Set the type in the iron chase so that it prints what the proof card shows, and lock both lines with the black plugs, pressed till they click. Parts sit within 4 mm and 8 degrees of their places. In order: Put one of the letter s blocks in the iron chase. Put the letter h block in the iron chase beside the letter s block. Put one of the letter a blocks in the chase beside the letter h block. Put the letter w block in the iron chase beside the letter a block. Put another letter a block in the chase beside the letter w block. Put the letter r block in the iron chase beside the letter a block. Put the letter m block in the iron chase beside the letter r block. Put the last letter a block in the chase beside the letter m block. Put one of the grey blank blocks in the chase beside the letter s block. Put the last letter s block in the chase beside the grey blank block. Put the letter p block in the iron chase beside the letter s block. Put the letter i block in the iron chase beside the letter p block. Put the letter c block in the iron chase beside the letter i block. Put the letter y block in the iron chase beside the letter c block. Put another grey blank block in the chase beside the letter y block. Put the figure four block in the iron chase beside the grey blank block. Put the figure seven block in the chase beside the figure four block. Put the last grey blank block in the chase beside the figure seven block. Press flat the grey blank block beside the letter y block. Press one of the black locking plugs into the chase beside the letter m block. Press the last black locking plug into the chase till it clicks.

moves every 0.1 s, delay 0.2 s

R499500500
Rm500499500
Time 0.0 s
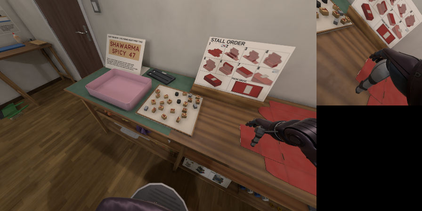C547 R603602306500600500537500593081t513490603i518589604m503589605r489590602l476588586e617576223 E522547

Ri498500500m500484499r500491501l500498501
R499499500i496500500m500463488r500464495l502480506
Ri496500500m501453468r502446473l505455497
Ri497500500m502464463r502456456l506448473
Rm501484473l504467460
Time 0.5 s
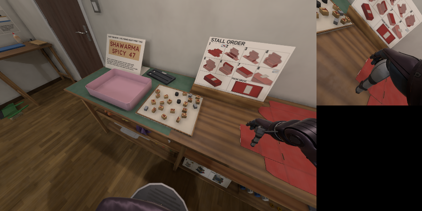C547 R603602306500600500537500593073t513490603i515589604m503562599r489566601l477576590e617576223 E522547

Rm501496488l502489468
Rm500499494l500500488
Rm500500496r500500498
R503486495m500500497r500500498l500500498e504488494
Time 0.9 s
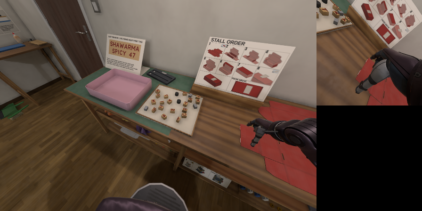C547 R603602306500600500537500593061t513489603i513589604m505537566r491533560l482532553e617576223 E522547

R510466487e508470487
R521453476r500500498e510453471
R531455467e506447458
R539468459499501501500e499454447
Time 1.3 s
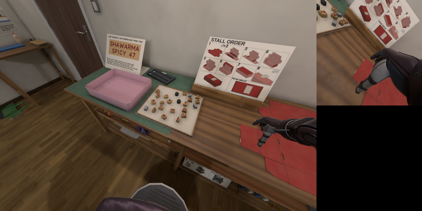C547 R606594303500600500537500593061t513489603i513589604m505537563r491533557l482532551e618571221 E522547

R545482452499502502500r500501499
R545492448499502503500
R541496445499502503500
R536498443499502504500
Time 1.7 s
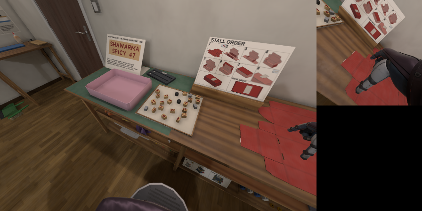C547 R622583287498600499538502592061t513489603i513589604m505537562r491533556l482532550e618553202 E522547

R533499440498503504500
R529500439498504505500
R525500438498504505500
R521501437498504506500
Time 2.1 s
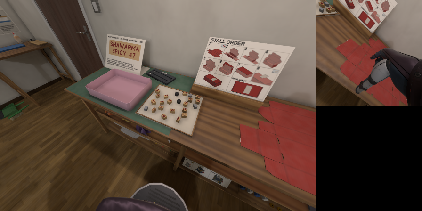C547 R636583264493600498541505591061t513489603i513589604m505537562r491534556l482532550e609537182 E522547

R517501436497504507500
R513501435497505507500
R509501434497505507500
R506500435498505507500
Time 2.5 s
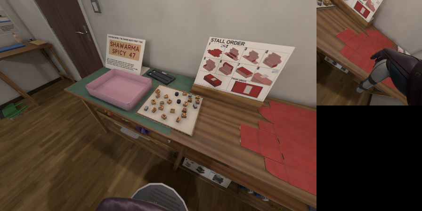C547 R644583238484599496546511588061t513489603i513589604m505537562r491534556l482532550e599532171 E522547

R503498441498504508500
R501498450498504507500
R499499459498503505500
R498499470498502504500
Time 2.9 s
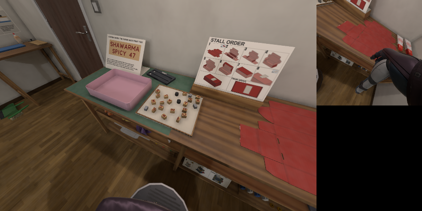C547 R647583213474596496550517585061t513489603i513589604m505537562r491534556l482532550e591533163 E522547

R498499482498502503500
R499499492
hold
hold
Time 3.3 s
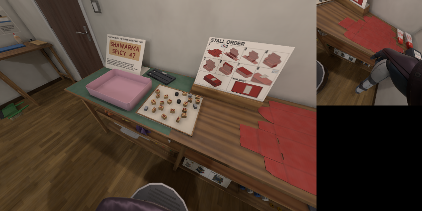C547 R646583202469595495552521583061t513489603i513589604m505537562r491534556l482532550e587533160 E522547

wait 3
R499499502
R498499503
hold
hold
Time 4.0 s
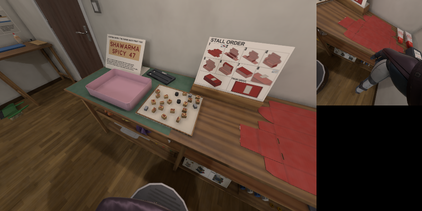C547 R646583201469595495552522582061t513489603i513589604m505537562r491534556l482532550e587533160 E522547

hold
B501500501
B505503507
B512509517
B521516529
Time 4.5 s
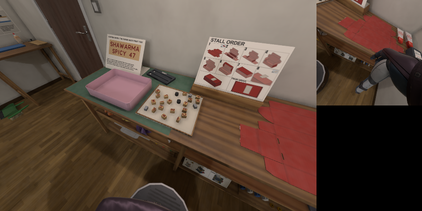C547 R646583202469595495552522582061t513489603i513589604m505537562r491534556l482532550e587533161 E522547

B530522540
B537527550
B543532559
B548536567
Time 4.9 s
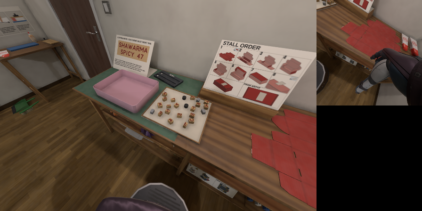C547 R646583203469595495552521583061t513489603i513589604m505537562r491534556l482532550e587533161 E522547

B551540572
B553542575
B555544578
B555542576
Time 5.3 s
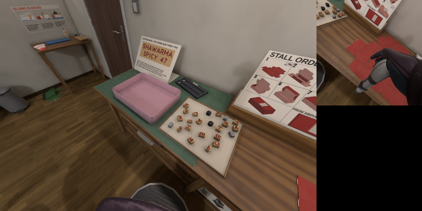C547 R645583202469595495552522582061t513489603i513589604m505537562r491534556l482532550e587533160 E522547

B553541574
B550539570
B546535564
B541531557
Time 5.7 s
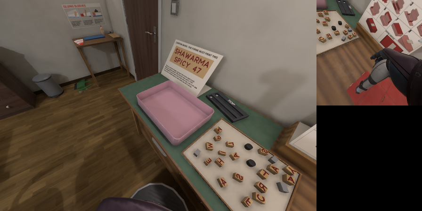C547 R646582202469595495552522582061t513489603i513589604m505537562r491534556l482532550e587533160 E522547

B535526549
B528520538
B520514527
B511508515
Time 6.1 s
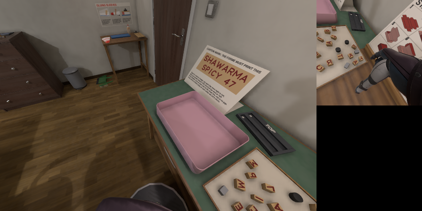C547 R646582201469595494552522582061t513489603i513589604m505537562r491534556l482532550e587533159 E522547

R499500498
hold
hold
hold
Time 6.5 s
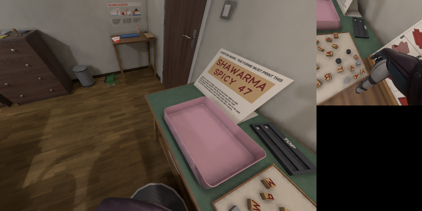C547 R646582201469595494552522582061t513489603i513589604m505537562r491534556l482532550e587533159 E522547

hold
hold
hold
E499500
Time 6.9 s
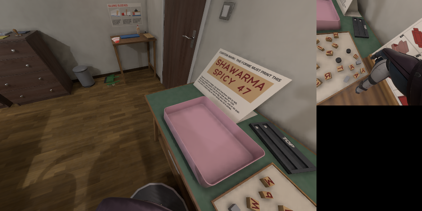C547 R646583202469595495552522582061t513489603i513589604m505537562r491534556l482532550e587533160 E522547

E487500
E462501
E429502
E397503
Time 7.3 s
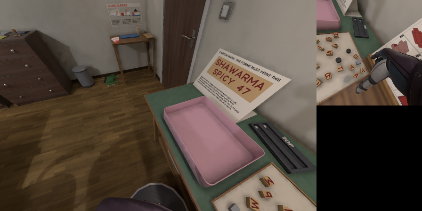C547 R646583203469595495551522583061t513489603i513589604m505537562r491534556l482532550e588533161 E521547

E370503
E354503
E347503
E353503
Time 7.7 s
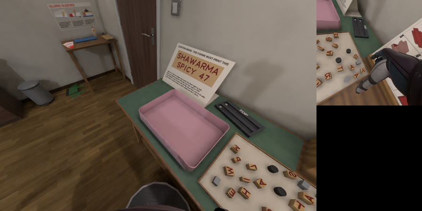C548 R647582256473595484518522596061t513489603i513589604m505537562r491534556l482532550e607533196 E500548

E370503
E397503
E432502
hold
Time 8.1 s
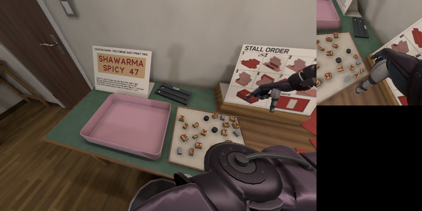C548 R605582335488595471458522588061t513489603i513589604m505537562r491534556l482532550e608533264 E464548

hold
hold
hold
hold
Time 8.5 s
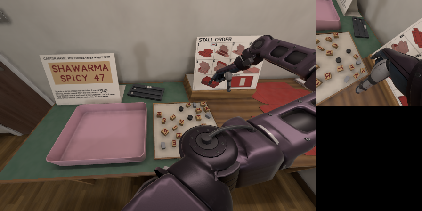C549 R578582356495595469439522576061t513489603i513589604m505537562r491534556l482532550e598532287 E451549

hold
R498500499500499500500t500501500i500499500
R494499494501495500500t500512501i500489501
R489499487503489500500t500512501i500486501
R484499479505482499500t500514501i500485501e502495488
R479500473506476500500t500512500i500487500e502494485
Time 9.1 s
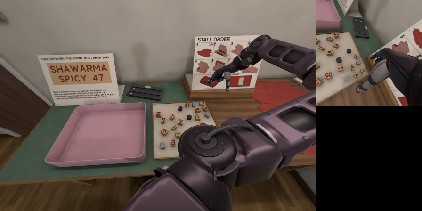C549 R577582355496595469437521574056t513492604i513585605m505537562r491534556l482532550e598533287 E451549

R475500467506471501500t500506500i500494500
R472500464507467502500t500506500i500495500e504502483
R472505462508465503500t500501500i500499500e504502483
R471512461508464504500t500510499i500489499m500500499r500500499l500501499e504507485
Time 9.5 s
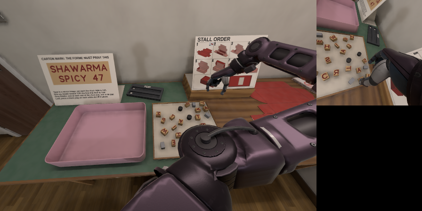C549 R570582346504597477417516553032t513508605i513568605m505537562r491534556l482532550e599531280 E451549

R471520461507465504500t500503500i500499500m500499500e504509488
R472527461506465505500t501510499i501490499m500500499e503509492
R474535463505467506500t500498500i500505500m500500501l501500500e503513497
R477541468504471506500r500500501
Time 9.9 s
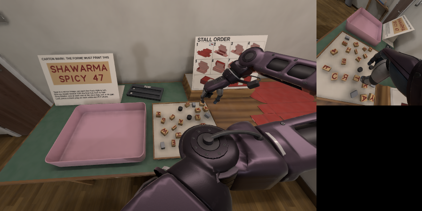C549 R559586331508599491401509510022t513514604i513562605m505537562r491534555l482533550e601533274 E451549

R481546475502476505500
R485546481501481503500
R490537487501487502500
R493523492501493502500
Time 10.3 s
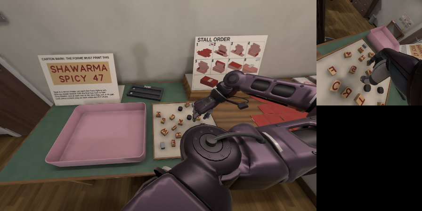C549 R550602319503600499404502470025t513513604i513566605m505537563r491534556l482533550e602540274 E451549

R496510496501497501500
hold
hold
R499500500
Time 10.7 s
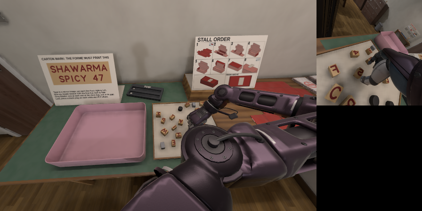C549 R548613315500600500409500458026t513513604i513567605m505537563r491534556l482533550e602544277 E451549

hold
R499507499
R499519499499502500500
R499524499
R499521500
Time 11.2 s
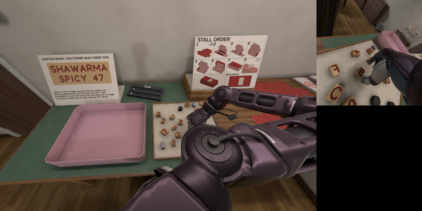C549 R548617315500600500409500459026t513513604i513567605m505537563r491534556l482533550e602545278 E451549

R499512500
R499505500
hold
hold
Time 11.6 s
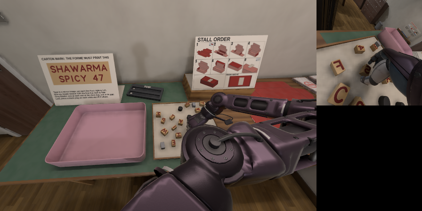C549 R548622314500600500408500460026t513513604i513567605m505537563r491534556l482533550e602547280 E451549

hold
Rt500505500i500496500
hold
Rt500505500i500496500
Rt500504500i500496500
Rt500503500i500496500
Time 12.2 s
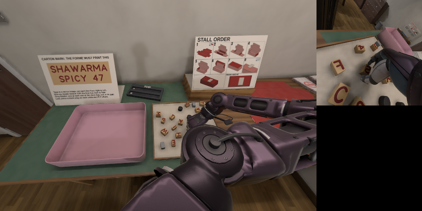C549 R548622315500600500408500460021t513517604i513563605m505537563r491534556l482533550e602547280 E451549

Rt500503500
Rt500503500i500497500
Rt500503500i500497500
Rt500504500
Rt500503499m500500499r500500499
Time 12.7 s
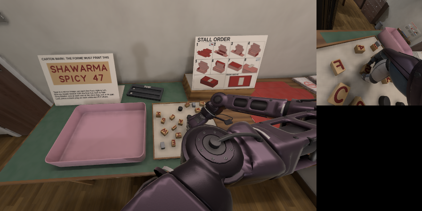C549 R548622314500600500408500460015t513521604i513559605m505537563r491534556l482533550e602547280 E451549

Rt501510498i501491498m500500497r500500498l500500499
Rt501516495i502484495r500500497l500500498
R499492500t501516495i502483495m500500497
R498477501t501517495i502483495m500500497r500500498l501500498
R497471502500501499500r500500498l501500498
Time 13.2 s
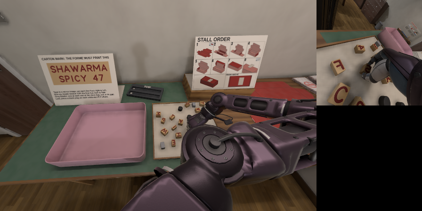C549 R548622314500600500408500460012t513522604i513558605m505537560r492534554l482533548e602547280 E451549

R496476503500502499500m500500497r500500498
R494486508500506500500r500500498l500500498
R490493515499512502500
R486498524499519502500m500500498r500500498l500500498
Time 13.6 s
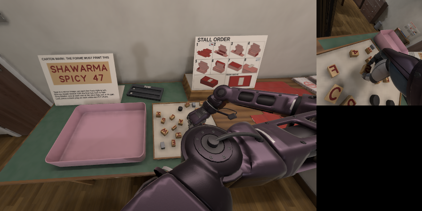C549 R547613316501600500408501462012t513523604i513558605m505537557r492534551l483533546e602543278 E451549

R481500532500525503500
R478501538500530503500
R476500543500534504500m500501498r500501498l500501499
R475499546501536503500
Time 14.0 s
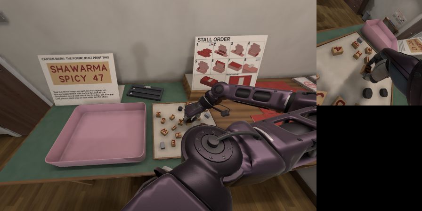C549 R541612326497600499401497488012t513523604i513558605m505537555r492533549l482533544e601544281 E451549

R475499548502537503500
R477499543502533503500e485480532
R482499533503526503500e483478529
R485499524503520502500e483478525
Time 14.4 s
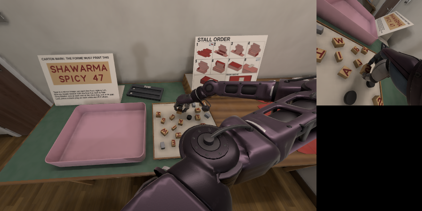C549 R532612344494600502407493536013t513523604i513558605m505538553r492534548l482534543e598540292 E451549

R485499519502517502500e487489520
R484499520501517502500e496513513
R482499529502524502500
R479499539503531502500
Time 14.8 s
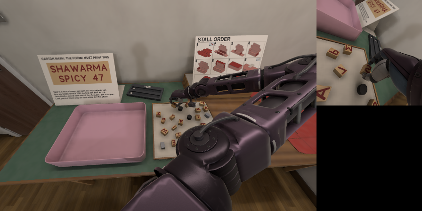C549 R526612354492600506420490559013t513523604i513558605m505538553r492534548l482534543e592533302 E451549

R476499546504536502500
R474500547504537501500
R472500547504537501500
R472500545505536500500
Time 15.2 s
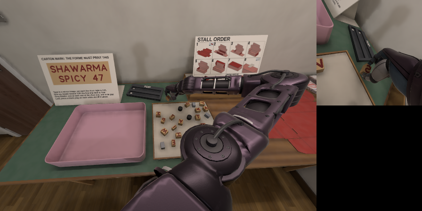C549 R518612369493599512451486586013t513523604i513558605m505538553r492534548l482534543e589548309 E451549

R474501542505534500500
R478502537504531500500
R483505530503526499500
R488507523502520499500
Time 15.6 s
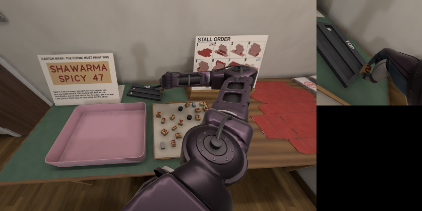C549 R507612389499598520501480598013t513523604i513558605m505538553r492534548l482534543e567554330 E451549

R492507514501513499500
R495505508501508499500
R498503503
hold
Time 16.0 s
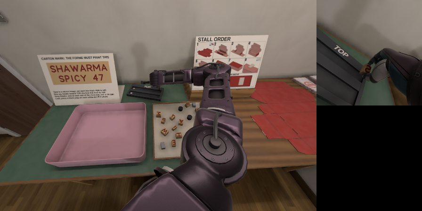C549 R504614396504598521520478596013t513523604i513558605m505538553r492534548l482534543e557555335 E451549

hold
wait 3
R501499498
R502499498t503517495r500501499l500501499
hold
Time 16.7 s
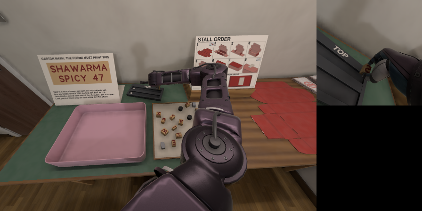C549 R503615396505597522522478595013t513523604i513558605m505538553r492534548l482534543e555556336 E451549

hold
hold
R502500495500499500500
R503501491
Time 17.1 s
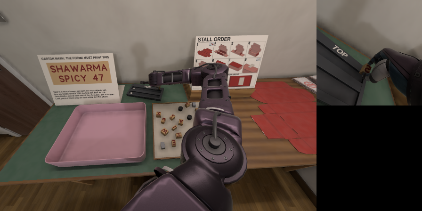C549 R504615396505597522521478595013t514522604i513558605m505538553r492535547l482535542e556556336 E451549

R503506492
R500511496
R499512499
R499509499
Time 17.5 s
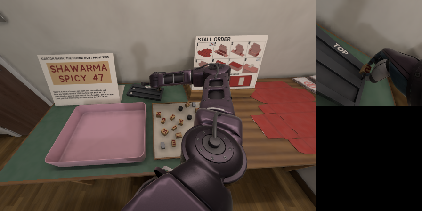C549 R505616394505597522521478595013t514522604i513558605m505538553r492535547l482535542e557556336 E451549

R499505497
R499502496499500501500
R500501498493500502500
R501502501486500503500t501515495r499501500
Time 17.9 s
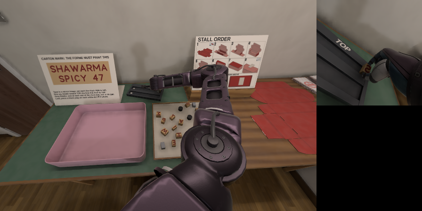C549 R505620394505597522521478595012t514523604i513558605m505538553r492535547l482535542e556557336 E451549

R500502503483500503500e497493502
R500501503486500503500
R502501501491500502500
R505501499
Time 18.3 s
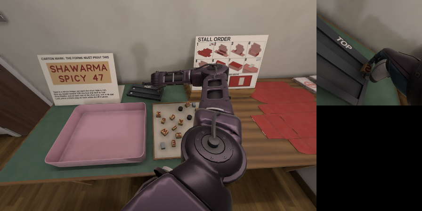C549 R505621394502600505521495598012t513524604i513559605m505538553r491536547l482535542e555555336 E451549

hold
hold
hold
Rt500511497i501486496
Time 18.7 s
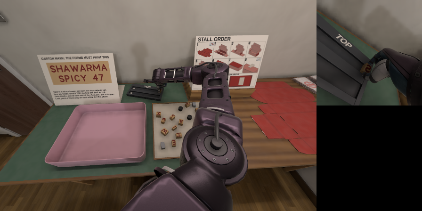C549 R506621394500600499521501598012t513524604i513559605m505538553r491536547l482535542e556555336 E451549

R500498499t500504499i500495499
Rt500499500i500501500
Rt500497500i500503500
R500498499t500495500i500505500
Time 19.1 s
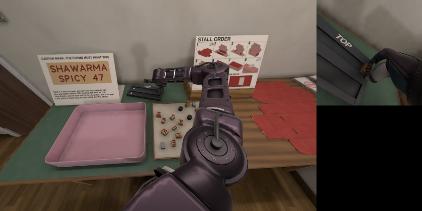C549 R506621394500600499521501598013t513523604i513559605m505538553r491536547l482535542e556555336 E451549

R500495499t500490500i500508500m500499504r500500503l500499503
R499485499i500505500m500500505r500499503l500499502
R499475498t500495500i500502500m500500505r500498506l501498505
R499476497500498500500m500500505l500499502
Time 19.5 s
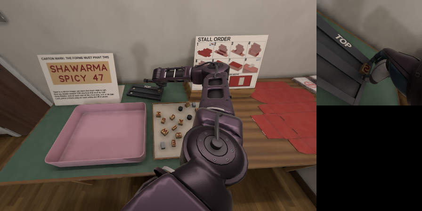C549 R506620394500600499521501598020t513518604i513565605m505537554r491536548l482535543e556555336 E451549

R501484494500496500500m500499504r500500503l501498503
R503493486500492500500m500499504r500500502l501499502
R505496477500486500500l501499502
R509499466500478500500m500500501r500500502
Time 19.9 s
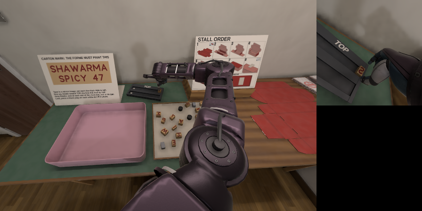C549 R506612393500600499519501598026t513513604i513567605m505537560r491534553l482533547e559553335 E451549

R513500457500473500500l500500501
R515500450500469500500
R514499447500466500500l500501501
R514500446499464500500
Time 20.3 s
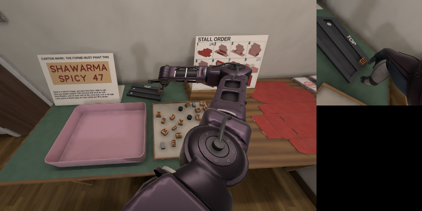C549 R510612382501600500493500600026t513513604i513567605m505536562r491534555l482532549e571553328 E451549

R514501445499464500500
R515501444499464500500e533492457
R514500445499465500500
R514500445499465501500
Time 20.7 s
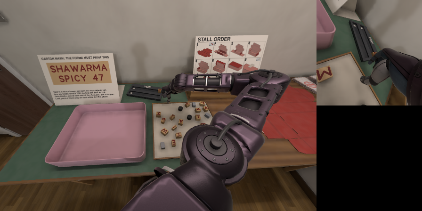C549 R516612361501600501448500586026t513513604i513567605m505536562r491534556l482533550e587550313 E451549

R515500446499464500500e516475465
R515500445499464500500e512474468
R514500446499465500500e510479470
R513500449499468500500e508489472
